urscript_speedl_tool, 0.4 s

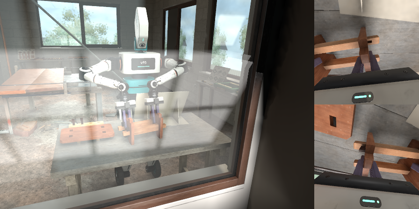R -182 567 1302, 13 97 -23, 88 0 48, 20. L 5 567 1401, 12 96 -23, 88 1 47, 20. Base. Camera 668, 1 30 95, 100 -2 0

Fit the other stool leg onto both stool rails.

speedl(in_tool([0.000, -0.001, 0.004, 0.00, 0.00, 0.00]), a=5) # right
rq_move(180) # right
speedl(in_tool([-0.001, 0.001, 0.003, -0.02, -0.01, 0.01]), a=5) # left
rq_move(176) # left
set_base([0.000, 0.000, 0.000])
